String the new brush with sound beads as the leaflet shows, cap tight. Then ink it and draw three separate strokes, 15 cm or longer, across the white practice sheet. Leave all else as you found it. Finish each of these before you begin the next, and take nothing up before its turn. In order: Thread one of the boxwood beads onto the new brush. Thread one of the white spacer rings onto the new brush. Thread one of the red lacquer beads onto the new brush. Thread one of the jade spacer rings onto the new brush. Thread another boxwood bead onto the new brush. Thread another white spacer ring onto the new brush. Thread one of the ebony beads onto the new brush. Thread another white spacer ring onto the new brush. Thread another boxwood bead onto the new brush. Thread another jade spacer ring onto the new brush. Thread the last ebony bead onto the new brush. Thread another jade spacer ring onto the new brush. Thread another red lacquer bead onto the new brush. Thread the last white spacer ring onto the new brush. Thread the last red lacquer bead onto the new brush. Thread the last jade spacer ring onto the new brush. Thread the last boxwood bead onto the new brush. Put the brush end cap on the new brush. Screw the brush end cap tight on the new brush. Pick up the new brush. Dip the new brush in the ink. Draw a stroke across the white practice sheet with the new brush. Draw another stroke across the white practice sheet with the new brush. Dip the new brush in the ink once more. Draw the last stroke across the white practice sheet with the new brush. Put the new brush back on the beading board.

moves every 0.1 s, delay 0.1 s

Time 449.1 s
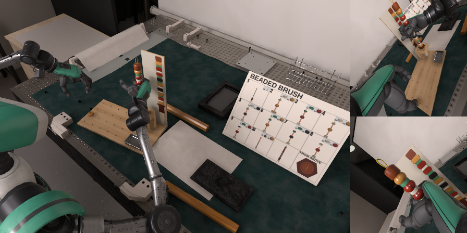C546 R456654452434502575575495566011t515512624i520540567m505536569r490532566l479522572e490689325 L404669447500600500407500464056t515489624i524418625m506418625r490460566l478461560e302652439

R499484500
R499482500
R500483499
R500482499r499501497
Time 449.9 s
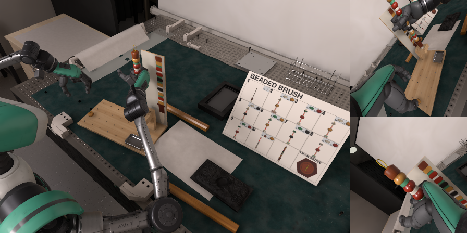C546 R456642452434502575575495566011t515512624i520540567m505537569r489533565l479522572e492683328 L404669447500600500407500464056t515489624i524418625m506418625r490460566l478461560e302652439

hold
R500499499
R500499499
R500498499
R500493500
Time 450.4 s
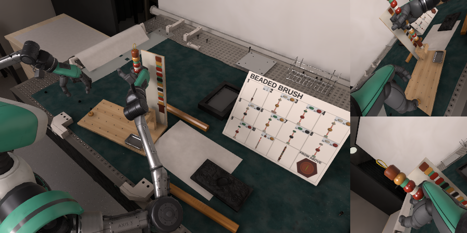C546 R456642452434502575575495566011t515512624i520540567m505537569r489533565l479522573e492682328 L404669447500600500407500464056t515489624i524418625m506418625r490460566l478461560e302652439

R500487500
R499482500
R498478499
R498476499
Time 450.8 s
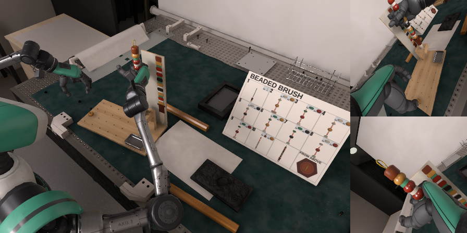C546 R456637452434501575575495566011t515512624i520540567m505537569r489533565l479522573e492679329 L404669447500600500407500464056t515489624i524418625m506418625r490460566l478461560e302652439

R498476499
R498476499
R499476499
R500480499
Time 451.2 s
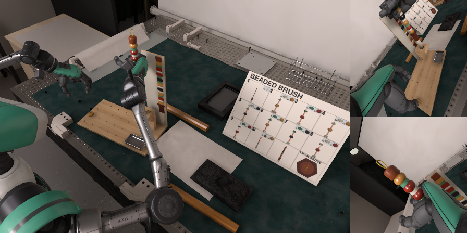C546 R456627452434502575575495566011t515512624i520540567m505536569r489533565l479522573e492673332 L404669447500600500407500464056t515489624i524418625m506418625r490460566l478461560e302652439

R501485499
R501492499
hold
hold
